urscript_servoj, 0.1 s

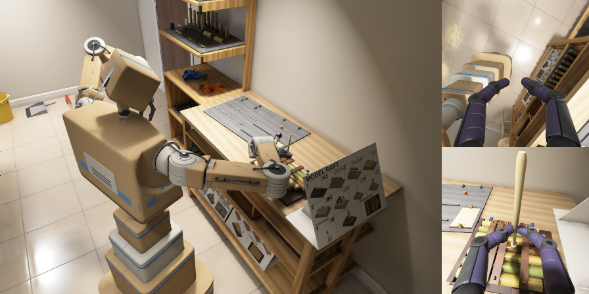R joints 85 62 -89 114 -45 -55 -141, 561 -382 170, 85 -17 -50, -18 -98 1, 2, tips 0 -9 145, 0 9 146. L joints 139 38 -122 127 -72 30 1, 310 289 190, -4 7 -100, 99 16 -3, 20, tips 0 19 146, 0 -18 146. Torso joints 459. Base. Camera -455 -842 1010, 61 51 -60, 65 -76 1
servoj([1.4840, 1.0737, -1.5478, 1.9909, -0.7781, -0.9557, -2.4675]) # right
rq_move(251) # right
set_thumb([0.000, -0.009, 0.145]) # right
set_index([0.000, 0.009, 0.146]) # right
servoj([2.4250, 0.6652, -2.1341, 2.2187, -1.2653, 0.5168, 0.0220]) # left
rq_move(214) # left
set_thumb([0.000, 0.019, 0.146]) # left
set_index([0.000, -0.018, 0.146]) # left
set_torso([0.459])
set_base([0.000, 0.000, 0.0000])

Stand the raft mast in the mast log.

servoj([1.4690, 1.0778, -1.5593, 1.9876, -0.7325, -0.9612, -2.4984]) # right
rq_move(255) # right
set_thumb([0.000, 0.003, 0.139]) # right
set_index([0.000, -0.010, 0.136]) # right
set_base([0.000, 0.000, -0.0004])
